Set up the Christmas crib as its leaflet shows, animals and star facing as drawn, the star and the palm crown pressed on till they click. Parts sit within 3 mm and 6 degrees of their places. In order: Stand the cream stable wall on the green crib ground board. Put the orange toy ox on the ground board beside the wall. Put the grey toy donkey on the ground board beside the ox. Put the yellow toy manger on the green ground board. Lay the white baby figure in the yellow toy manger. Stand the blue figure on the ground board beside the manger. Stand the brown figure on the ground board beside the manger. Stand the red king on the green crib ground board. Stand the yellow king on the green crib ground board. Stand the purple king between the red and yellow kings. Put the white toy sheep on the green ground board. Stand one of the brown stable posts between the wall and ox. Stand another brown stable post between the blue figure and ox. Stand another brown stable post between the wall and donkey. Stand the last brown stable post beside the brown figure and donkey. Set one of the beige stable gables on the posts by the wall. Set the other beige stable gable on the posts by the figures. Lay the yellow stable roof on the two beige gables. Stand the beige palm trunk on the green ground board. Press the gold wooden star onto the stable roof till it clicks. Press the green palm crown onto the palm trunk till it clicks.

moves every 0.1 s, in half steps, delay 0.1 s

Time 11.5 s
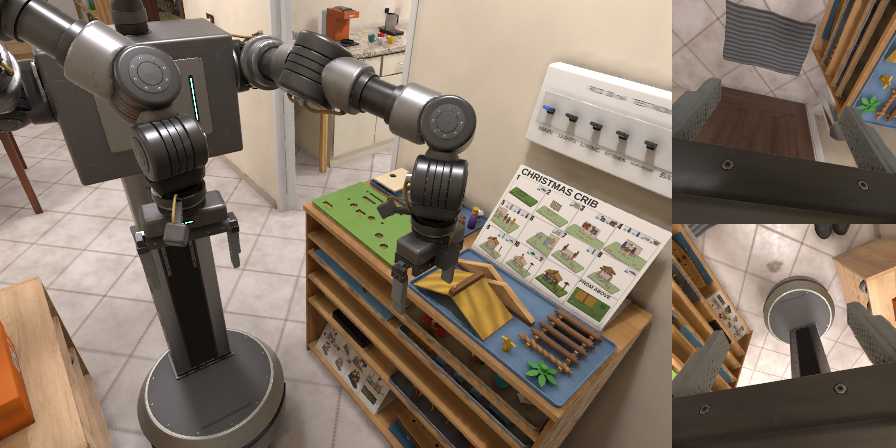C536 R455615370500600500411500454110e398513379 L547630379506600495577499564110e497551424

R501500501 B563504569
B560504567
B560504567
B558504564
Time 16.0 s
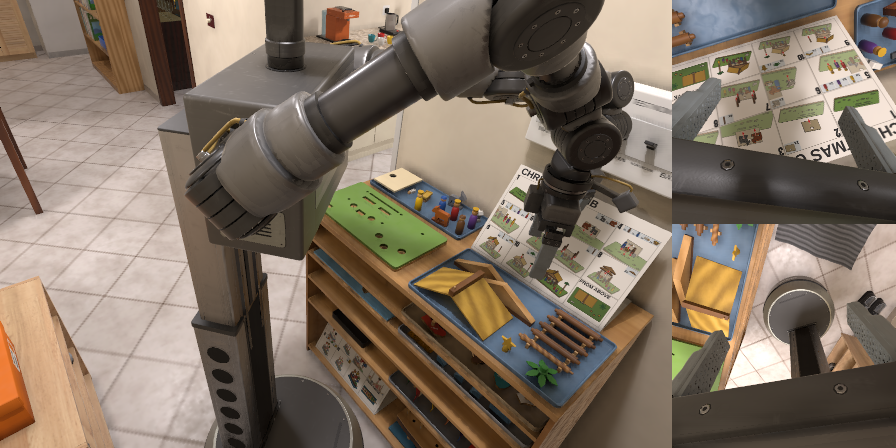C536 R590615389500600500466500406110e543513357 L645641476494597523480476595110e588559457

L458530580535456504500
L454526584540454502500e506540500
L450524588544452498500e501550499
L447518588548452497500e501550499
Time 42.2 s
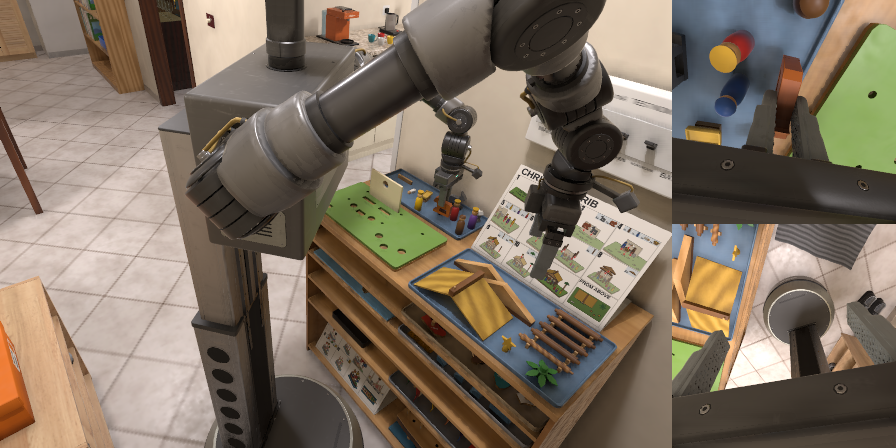C536 R591615389500600500466500406110e543512357 L597691547501600500434500425015e550592572

L445422522501426499500
L435452526503412497500
L431472530501406496500
L434474533500402494500
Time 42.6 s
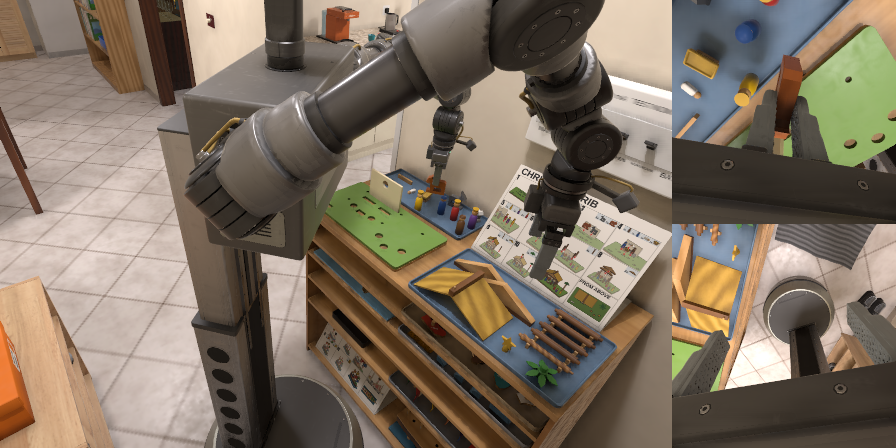C536 R590615389500600500466500406110e543512357 L587675550502600502474502403015e540582579

L435472532500404494500
L435472529500406494500
L438472529499406493500
L438472529499404493500
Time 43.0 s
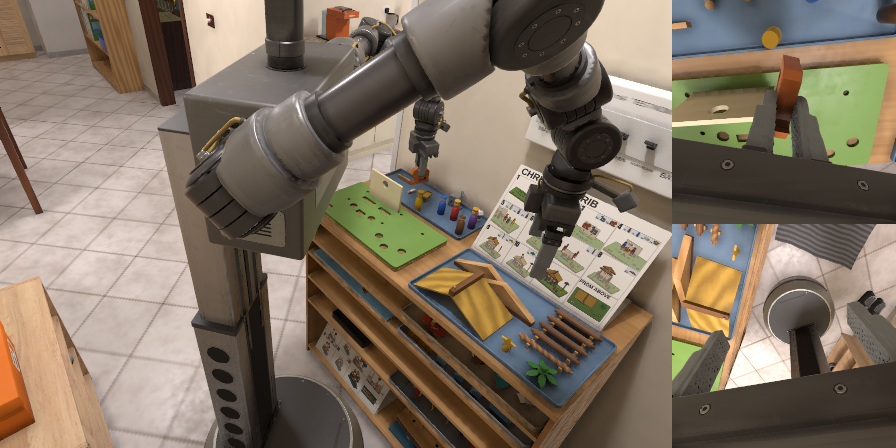C536 R591615389500600500466500406110e543512357 L574669556504600505540503409015e527573585

L438470529499404493500e436456513
L435470529497406492500e432458509
L435474529497406492500
L431476530497406492500
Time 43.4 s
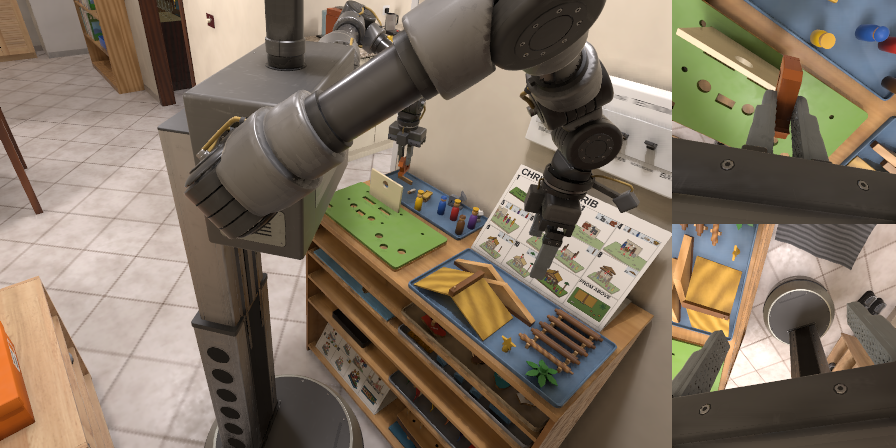C536 R591615389500600500466500406110e543512357 L561663562506600507588498453015e514564587

L434476530497406489500
L434480530497406489500
L434500527496408490500e438472495
L439526525496416490500e449492498
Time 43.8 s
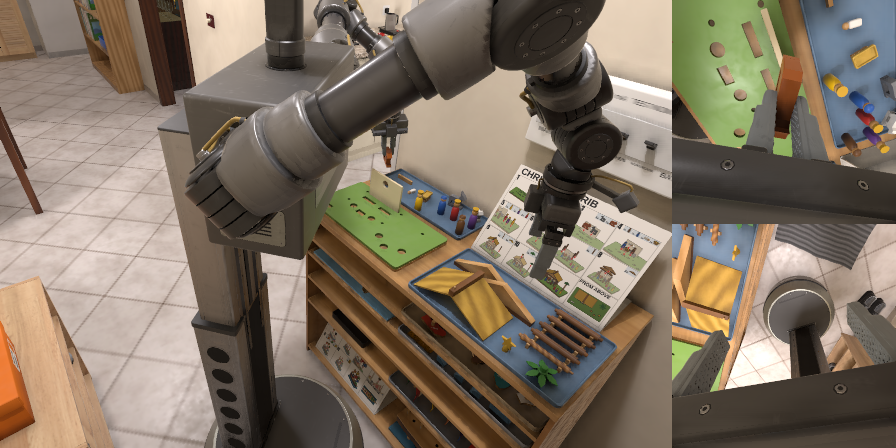C536 R591615389500600500466500406110e543512357 L547659568508599510598490518015e500554586

L456570516497438492500
L479606507499466496500
L493626501
L499620499
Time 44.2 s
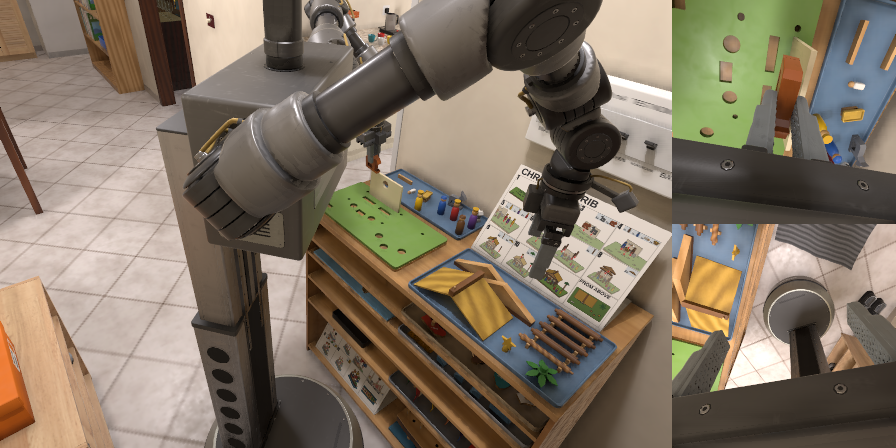C536 R590615389500600500466500406110e543512357 L538671571508599512580486558015e497557587

L500602497
L497578497
L496552499
L494532500
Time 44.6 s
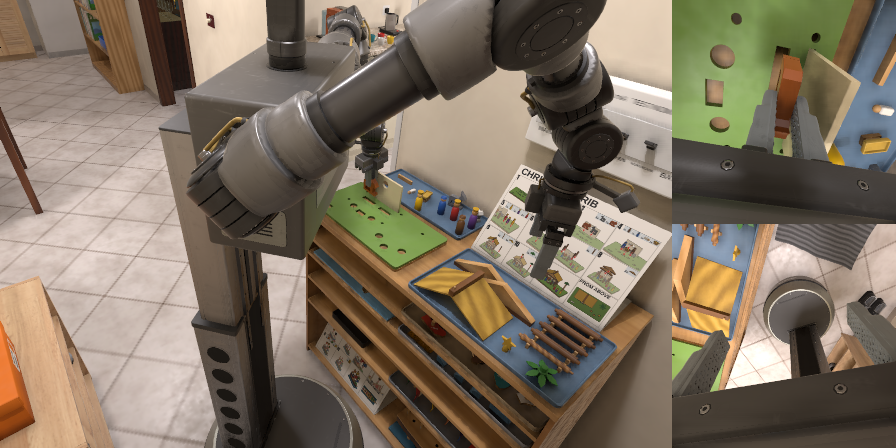C536 R591615389500600500466500406110e543512357 L538693571508599512579486559015e512569588

L497514500
hold
hold
hold
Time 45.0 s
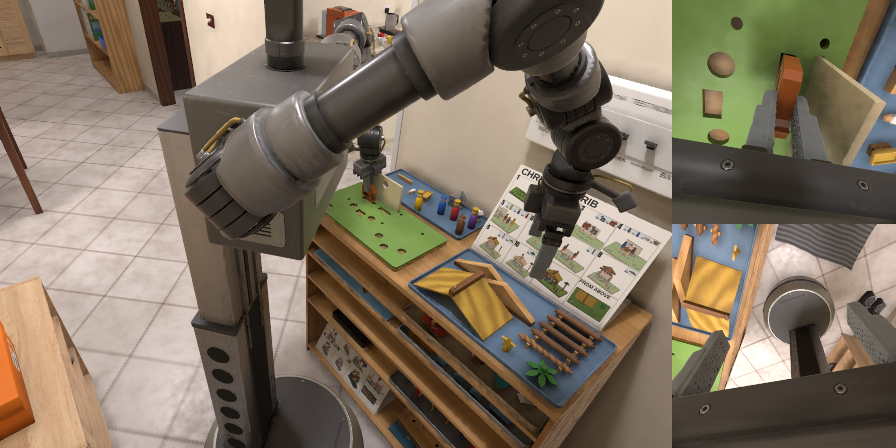C536 R591615389500600500466500406110e543512357 L537697571508599512579486559015e515571587

hold
hold
L500504500
L501508501
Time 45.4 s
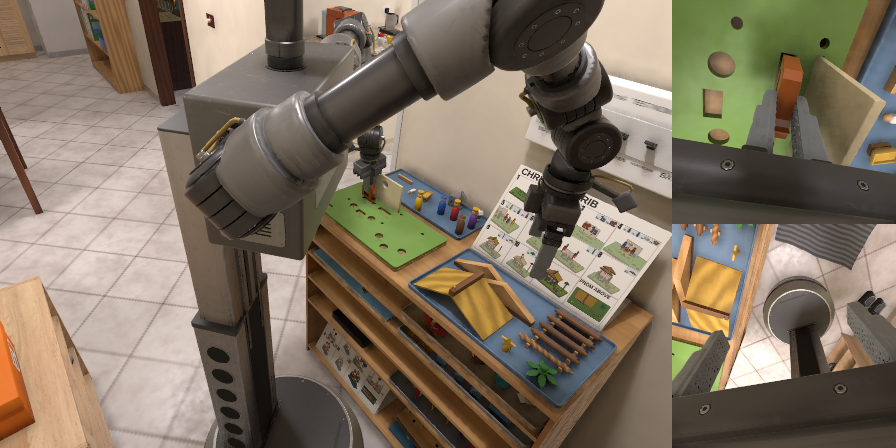C536 R590615389500600500466500406110e543512357 L537697571508599512579486559015e515571587

L500512503
L500512503
L500510500
L503506497500500497500
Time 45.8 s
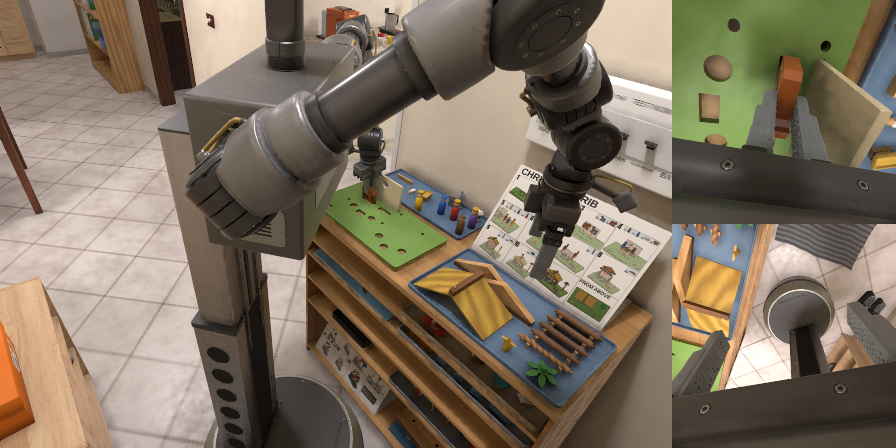C536 R591615389500600500466500406110e543512357 L537699571508599512579486559015e517573587

hold
L504500499497500497500
L503500500494500497500
L499500501496500496500
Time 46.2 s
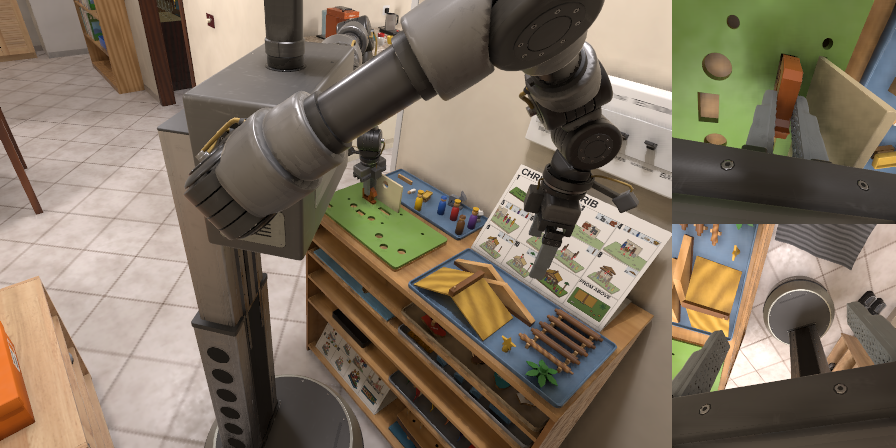C536 R590615389500600500466500406110e543512357 L538700571510599511579486559015e517573587

L497502500
L496502499
L494502497499500501500
L496504499497500503500
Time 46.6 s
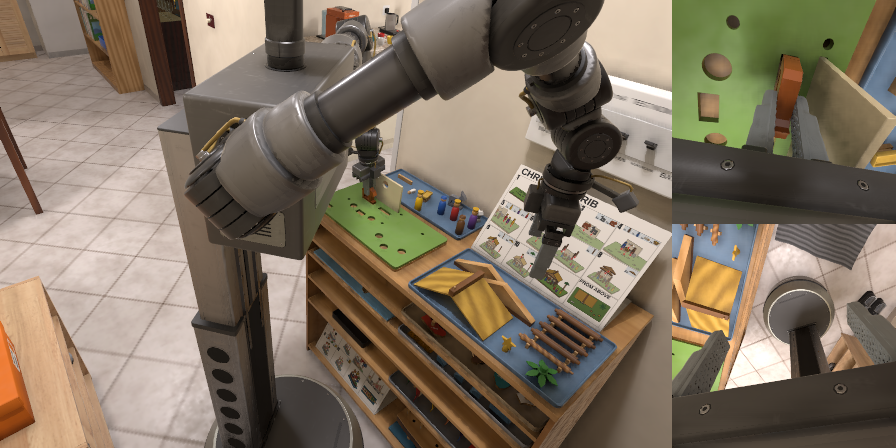C536 R590615389500600500466500406110e543512357 L537700571512599509579485559015e517573587

L500506500496500507500
L504508501492500511500
L506508503490500516500
L506508503490500516500
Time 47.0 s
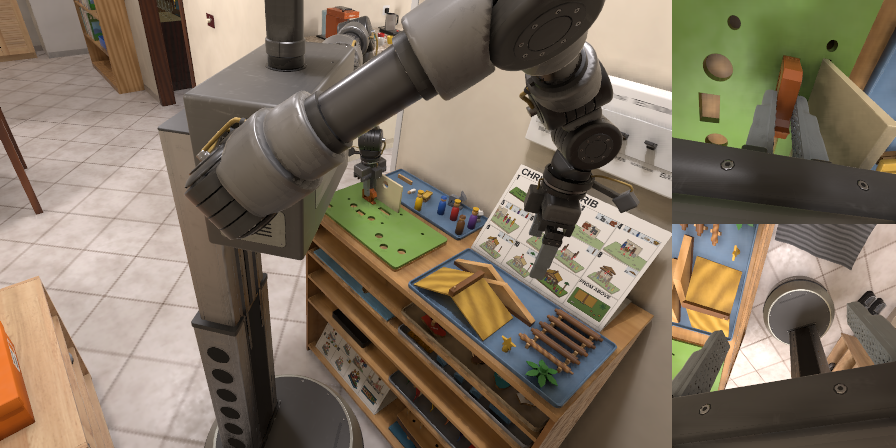C536 R591615389500600500466500406110e543512357 L538702571506600505580492560015e518573587

L504504501493500510500
hold
hold
hold
L501502499500500500514
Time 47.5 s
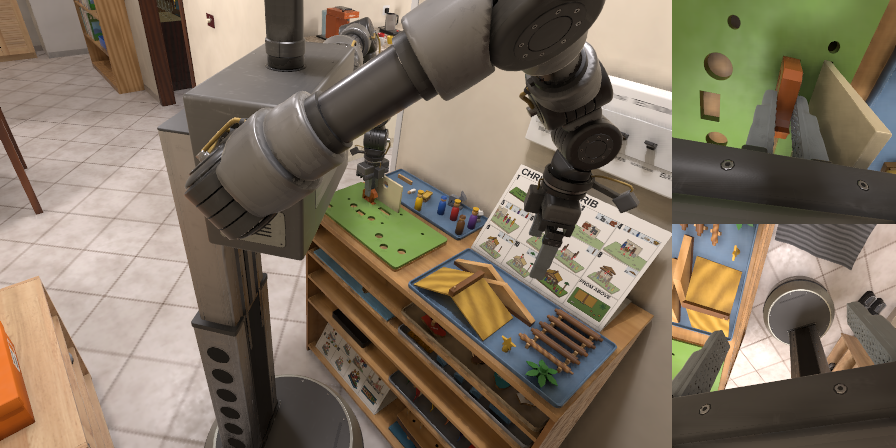C536 R590615389500600500466500406110e543512357 L538702572500600500580500560015e519575586

L501502499500500500508
hold
L500500500
hold
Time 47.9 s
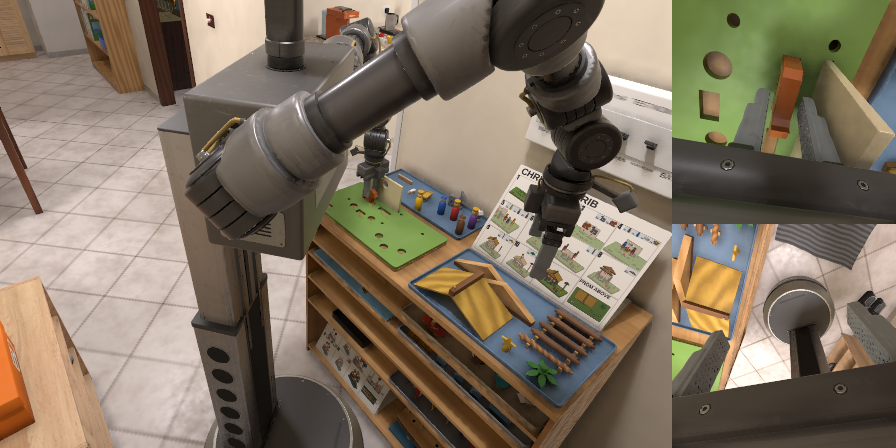C536 R591615389500600500466500406110e543512357 L539703571500600500580500560023e520575586

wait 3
L500500500
hold
hold
L500486500
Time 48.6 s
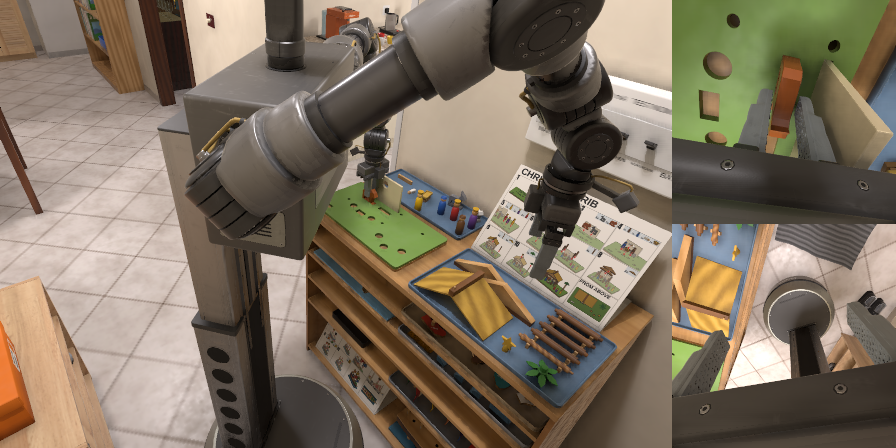C536 R591615389500600500466500406110e543512357 L539702571500600500580500560023e520575586

L500466500
L499432501
L497406503
L500386500
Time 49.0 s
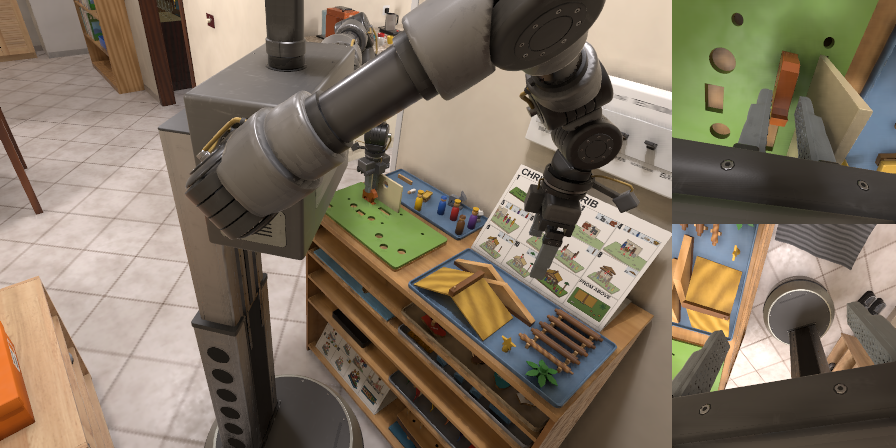C536 R591615389500600500466500406110e543512357 L539696572500600500580500560023e514570587

L508380497
L538390495500496497500
L573416494499494496511
L606464492497492494500
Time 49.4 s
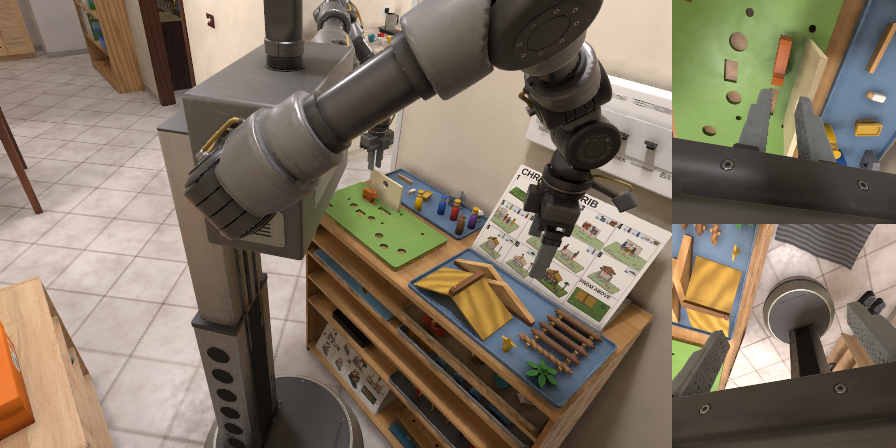C536 R590615389500600500466500406110e543512357 L541673572501600501579498561023e501559587

L626508492497492492500
L633536490497492492500
L634542489498492490500
L630540487498492490500
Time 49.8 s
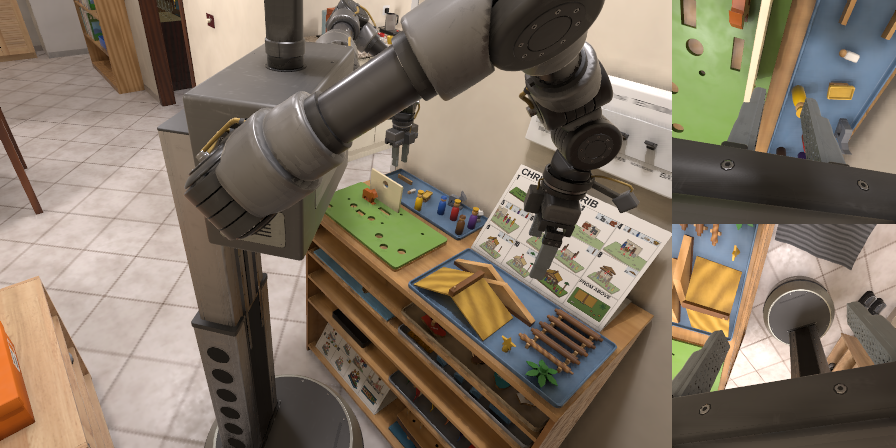C536 R591615389500600500466500406110e543512357 L564671571507600499576495565034e513565587

L627536488498490490500
L627534490498490490500
L626536492498492490500
L626538492497492489500
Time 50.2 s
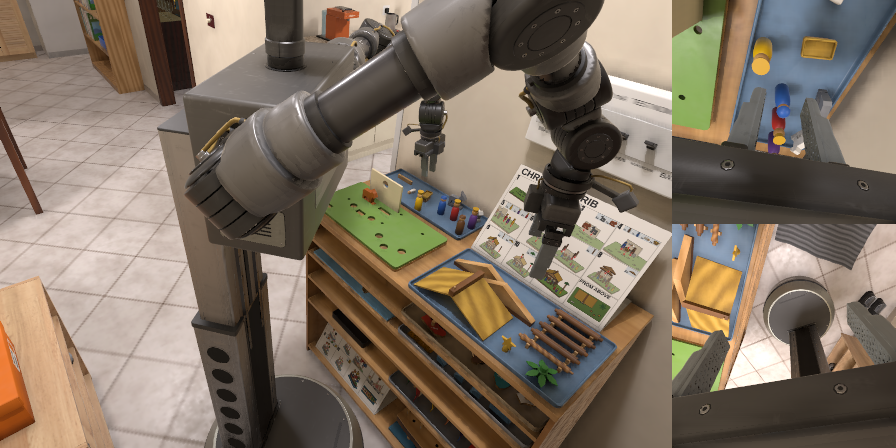C536 R590615389500600500466500406110e543512357 L590679570512599498571492570034e531577583

L617538492498492490500e577546455
L599532493498492490500e573538457
L576524494500494492500
L547520495
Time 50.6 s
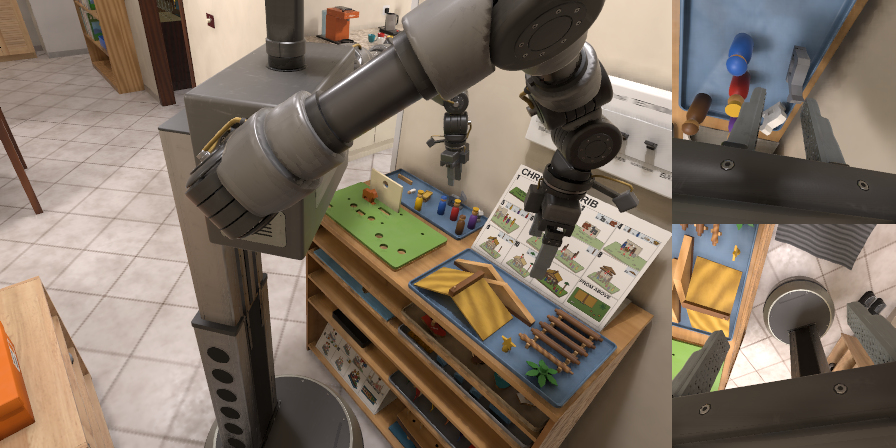C536 R591615389500600500466500406110e543512357 L613686569519598497567489574034e547587575

L524518498
hold
hold
L500500500
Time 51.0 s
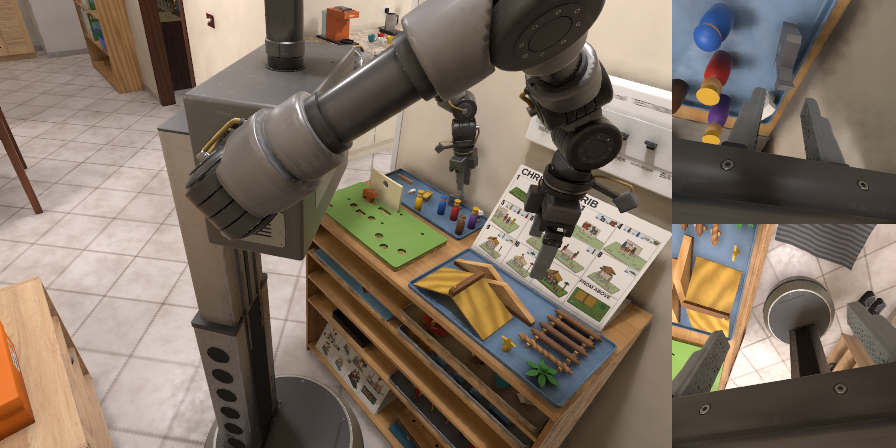C536 R591615389500600500466500406110e543512357 L620689568521598498565488575034e552590571

hold
hold
L501516501
L503534503
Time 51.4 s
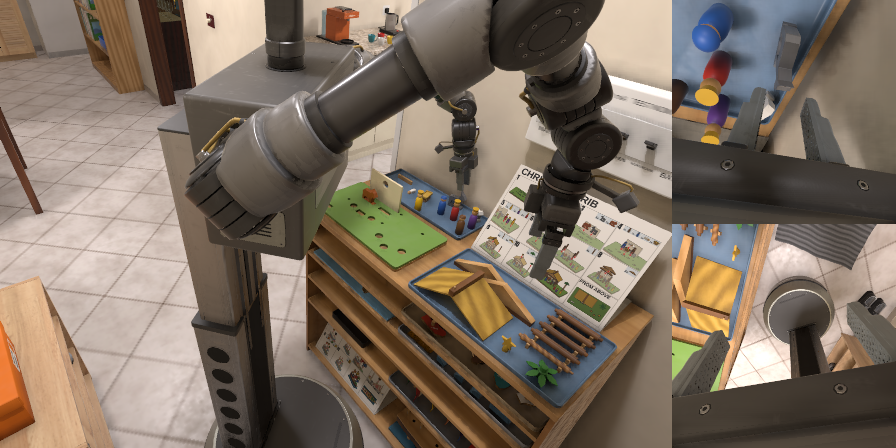C536 R591615389500600500466500406110e543512357 L620690569521598498565488575034e552590571

L504550501
L506554503
L504546501
L501530501
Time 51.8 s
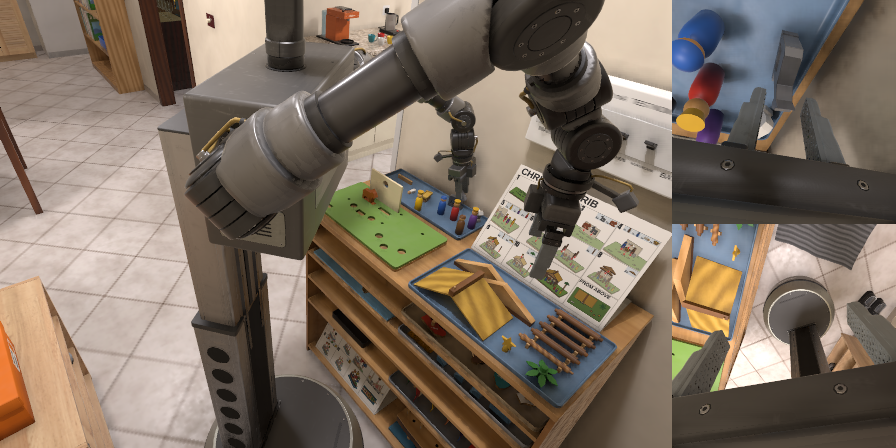C536 R591615389500600500466500406110e543512357 L621700569521598498565488575034e555596568

L500512500
hold
hold
L500500500500500500466
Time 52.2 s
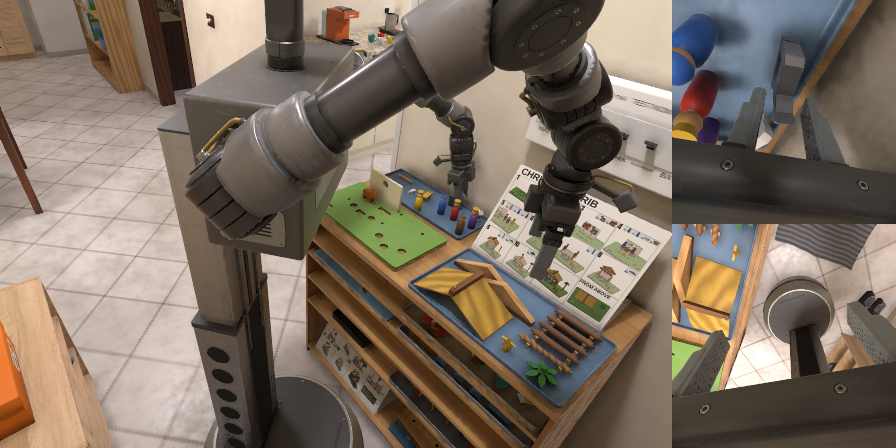C536 R590615389500600500466500406110e543512357 L621702569521598498565488575034e556598566

hold
hold
hold
hold
hold
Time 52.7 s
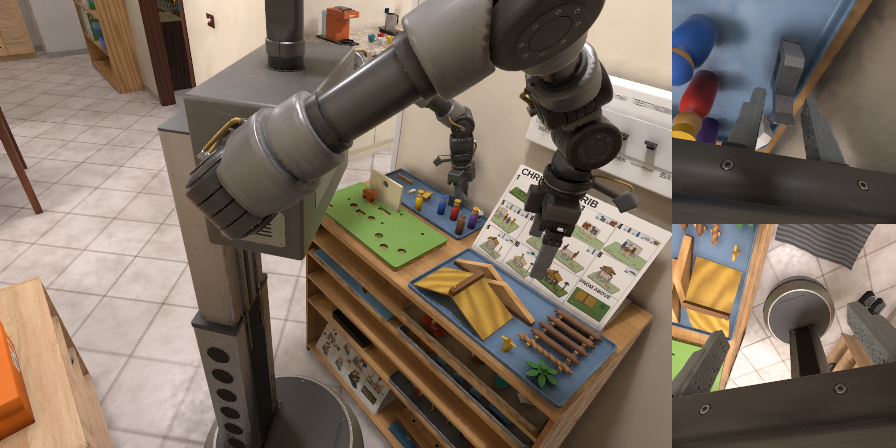C536 R591615389500600500466500406110e543512357 L621703569521598498565488575034e556598566

hold
hold
hold
hold
L501484499
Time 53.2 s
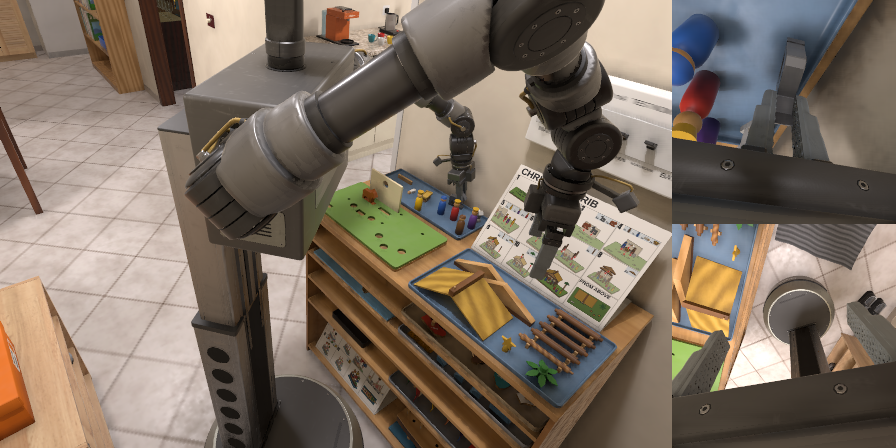C536 R591615389500600500466500406110e543512357 L621702569521598498565488575015e556598566

L500464497500502500500
L490432499503512500500
L476412499507528501500
L455414498514554503500
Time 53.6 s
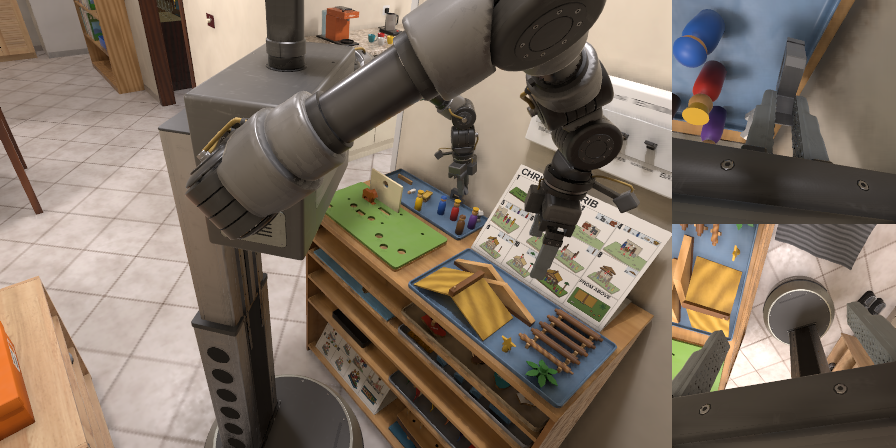C536 R591615389500600500466500406110e543512357 L620693569521598498569487571015e554594569

L436434496518576504500
L426458495520588505500
L425470494521592507500
L426476489521594507500
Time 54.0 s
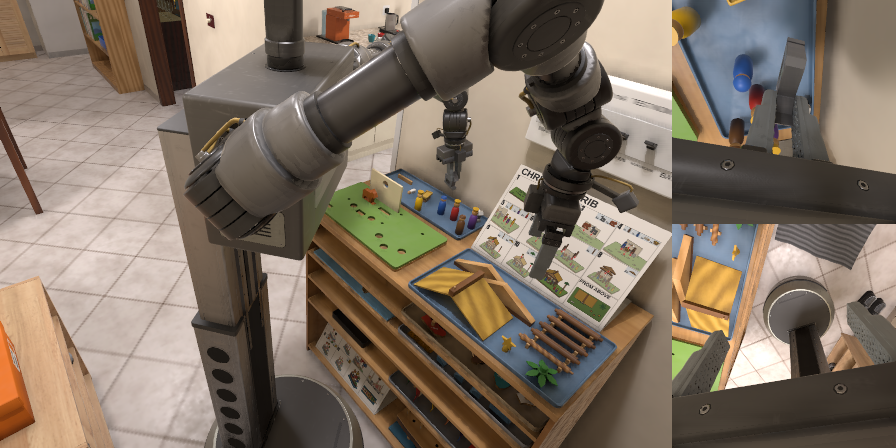C536 R590615389500600500466500406110e543513357 L609682568518598500593483533015e544584577

L428478488521592507500
L428478491520592508500
L428478491520592511500
L428476491519592513500
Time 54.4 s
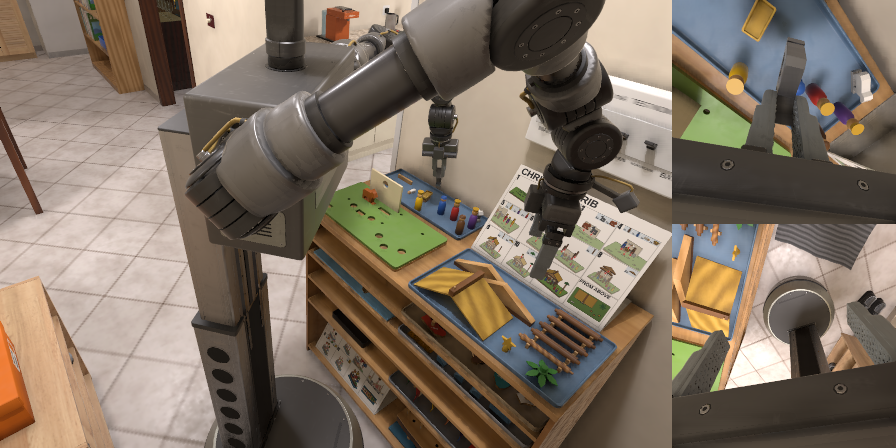C536 R591615389500600500466500406110e543513357 L593677566514599505591489460015e535579582

L426476489517592511500
L428478491516592513500
L424480492516594515500
L426478492516592515500
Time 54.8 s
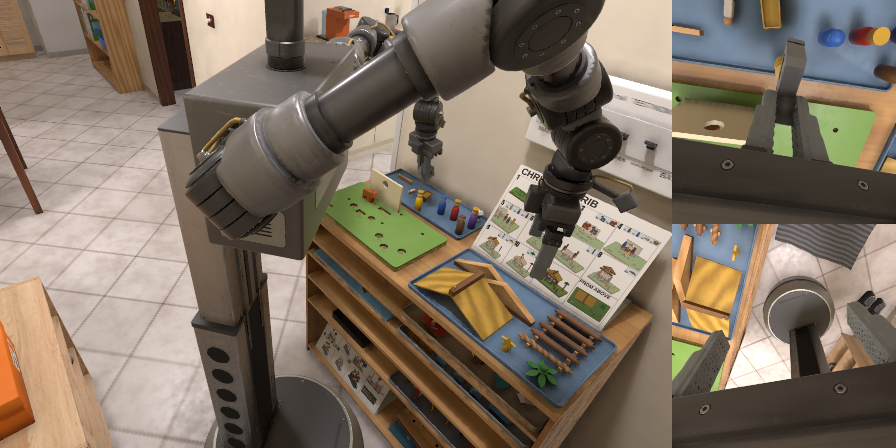C536 R591615389500600500466500406110e543512357 L578672563510599509548503412015e527574585

L429476492514592517500e463486512
L431474491513592518500e465488510
L429476489513592518500e468490507
L431480491511590520500
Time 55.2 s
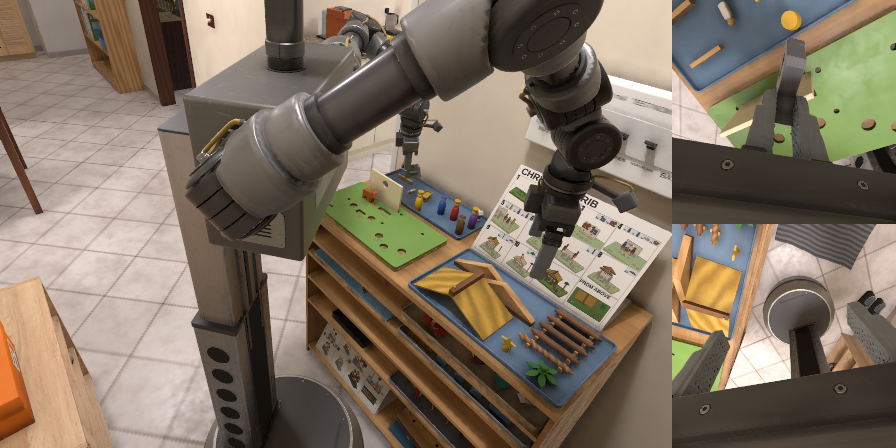C536 R591615389500600500466500406110e543513357 L564667561506599514484515402015e520571586

L429490492511590520500
L436526491510582518500
L445566491507568515500
L467600496504540510500
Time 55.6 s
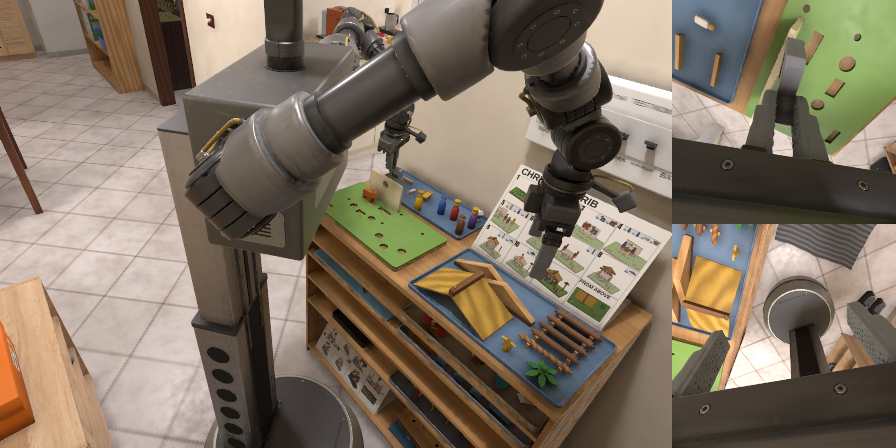C536 R590615389500600500466500406110e543513357 L552667559504598518435516426015e516569587

L487610502501516504500
L500602503
L503582500
L501554499
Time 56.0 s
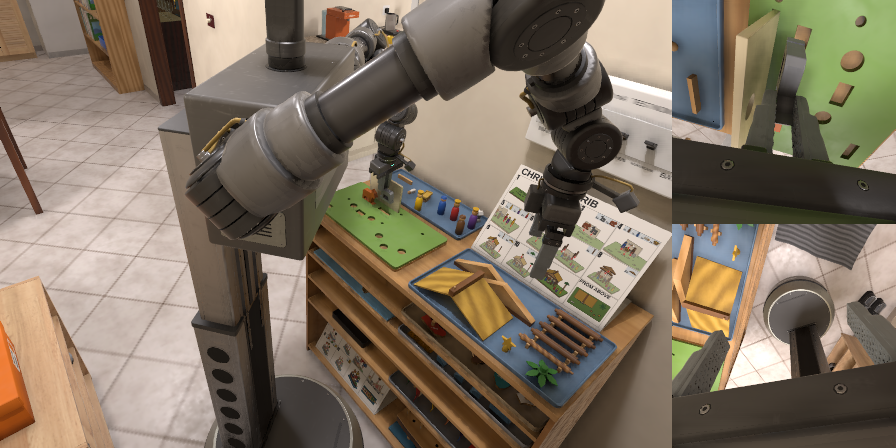C536 R591615389500600500466500406110e543513357 L548690559502598520421514440015e525576585

L500534497
L500516497
hold
L500500500
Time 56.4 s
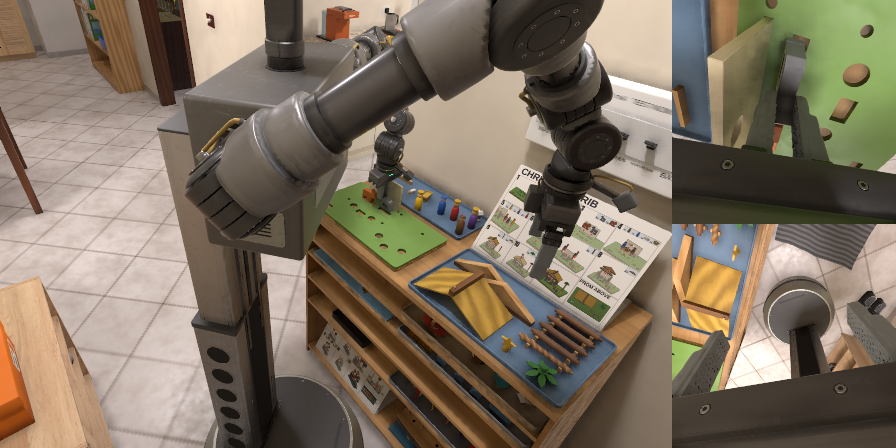C536 R590615389500600500466500406110e543513357 L548696558502598520422514440015e529581584

hold
hold
L499502499
L499506496499502499500
L499510496
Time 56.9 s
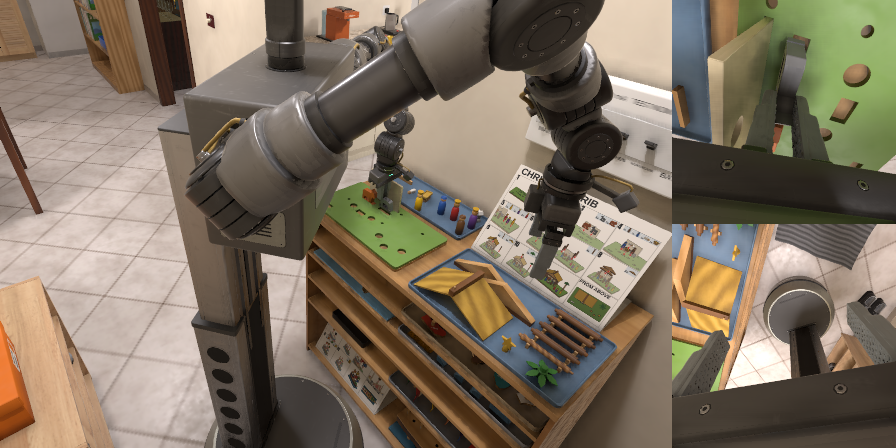C536 R591615389500600500466500406110e543513357 L548696559502598519422514439015e529581584

L499510499
L497508500
L496504501
hold
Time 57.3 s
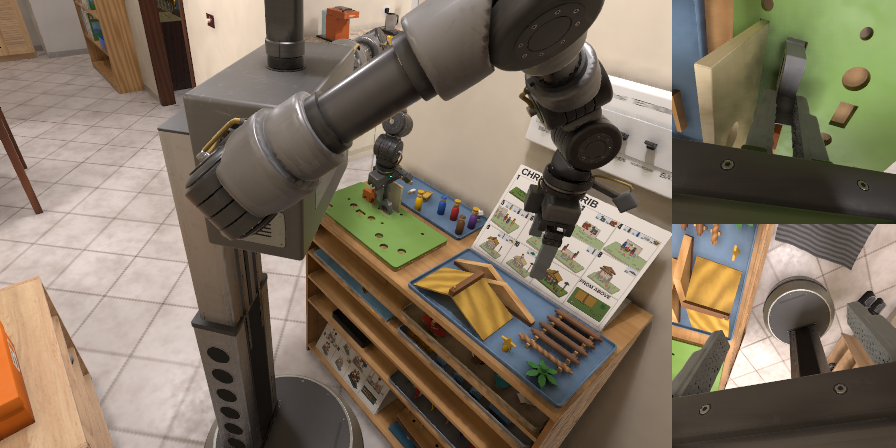C536 R591615389500600500466500406110e543513357 L548698558503598519421514440015e530581583

L499498501501500501500
L499500499504498504500
L500502497506498506500
L499502496
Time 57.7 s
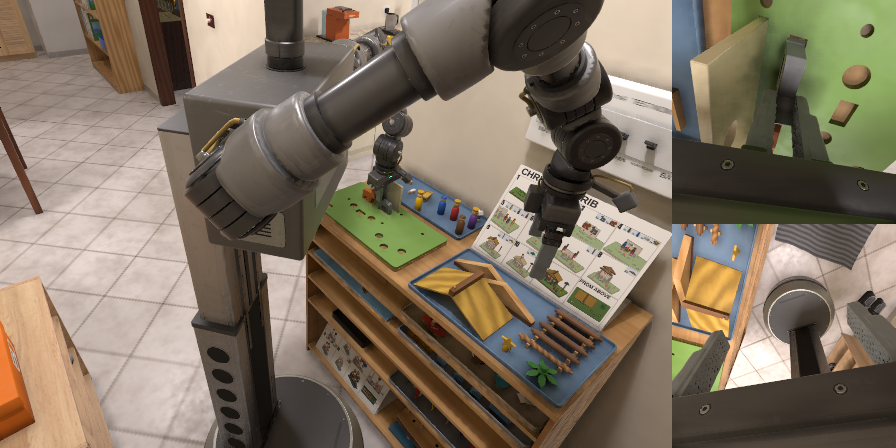C536 R590615389500600500466500406110e543513357 L547698558502598520421514440015e530582583

L500502497
hold
L499502499499500501500
L500504500496500507500
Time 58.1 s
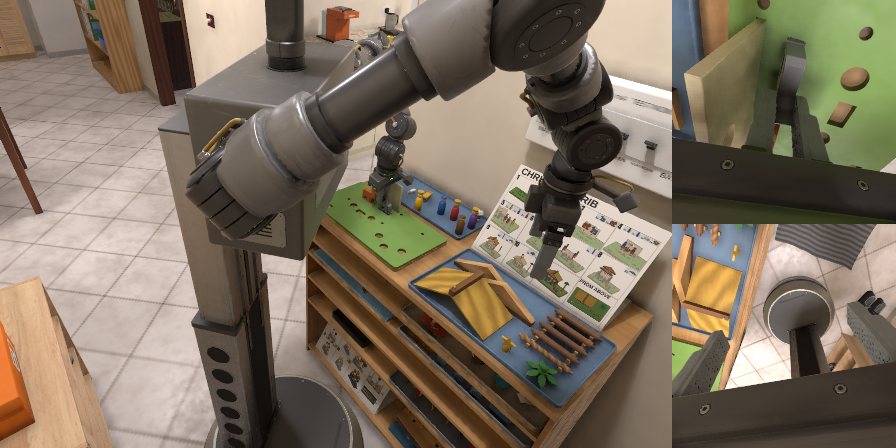C536 R591615389500600500466500406110e543513357 L547699558500598521421513440015e532584582

L504506501493500510500
L506510503489500514500
L506510503489500514500
L503506503493500510500
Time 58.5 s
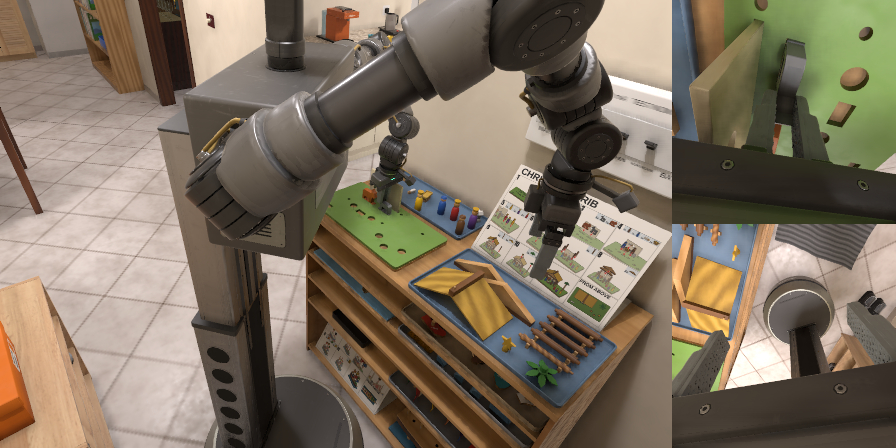C536 R591615389500600500466500406110e543513357 L548700558494598517421505439015e533584582

L501502501
hold
hold
hold
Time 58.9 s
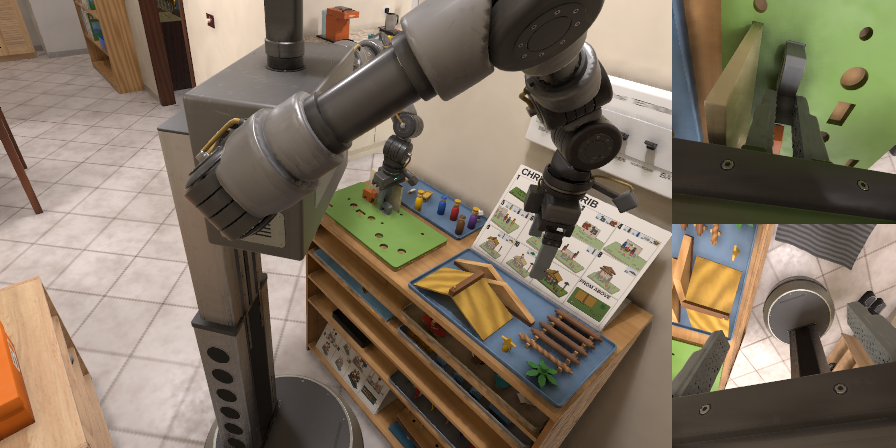C536 R590615389500600500466500406110e543513357 L548701558490599513421500439015e534584582

L500502500500500500515
L500502500500500500507
hold
hold
hold
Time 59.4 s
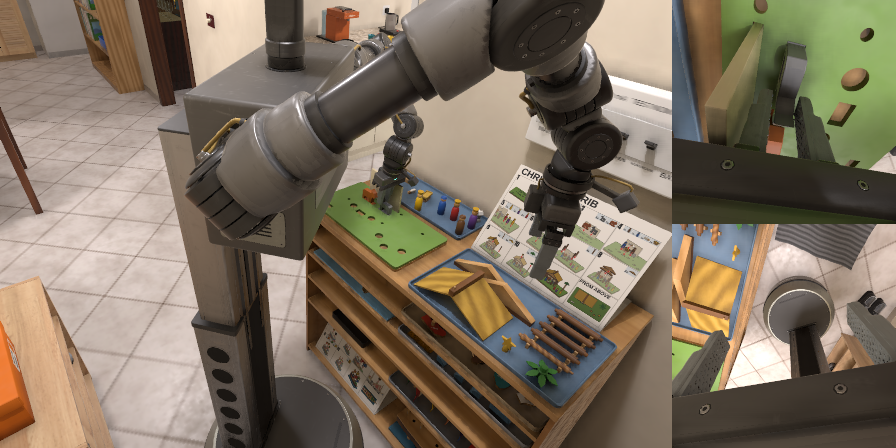C536 R591615389500600500466500406110e543513357 L548701559489599513421500439022e534584582

hold
L497486500
L497466500
L499434499
L500406497
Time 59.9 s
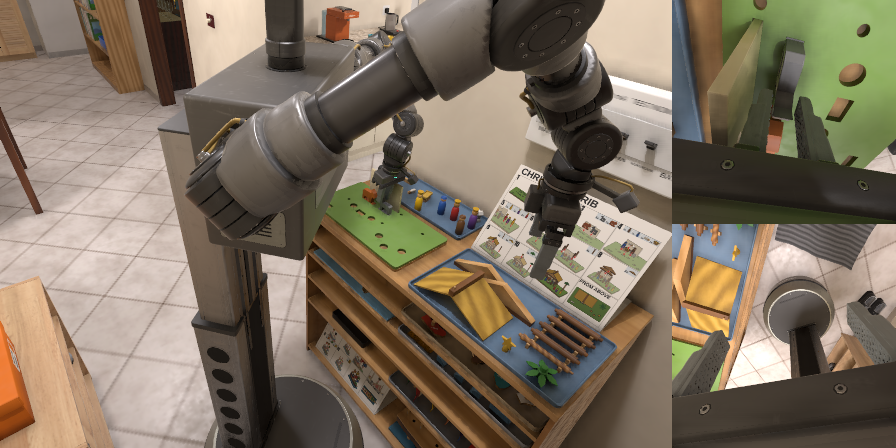C536 R591615389500600500466500406110e543513357 L548698559489599513421500439022e532583582

L499384499
L503382503
L531398517499496499500
L565424533494490497540e476486507
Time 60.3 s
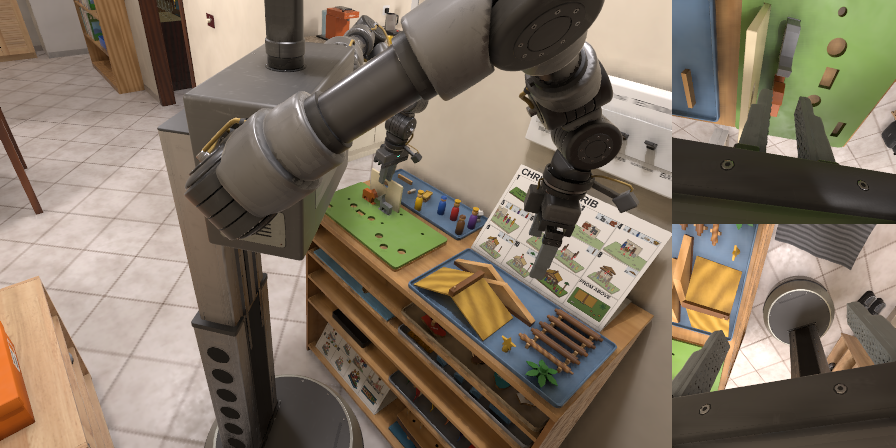C536 R590615389500600500466500406110e543513357 L548677558490599513420500439022e523573586

L594478544491486494540e508506500
L608526547491484494540e539520488
L607558549493486493540
L605564550493486493540
